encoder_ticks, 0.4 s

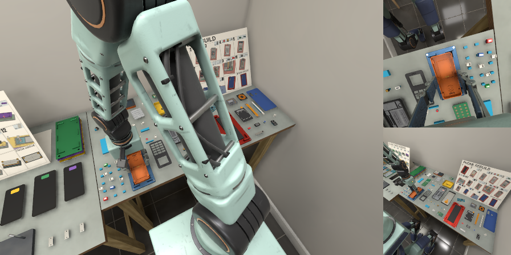R joints -20 24 5 130 -5 25 30, 359 150 39, 1 0 -100, 1 100 0, 57. Torso joints 330. Base. Camera -12 101 660, 55 -28 -78, -45 -89 0
1820,2322,2107,3531,1987,2336,2393,57,330,0,0,2048

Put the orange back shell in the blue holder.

1817,2328,2105,3532,1985,2330,2396,49,330,0,0,2048
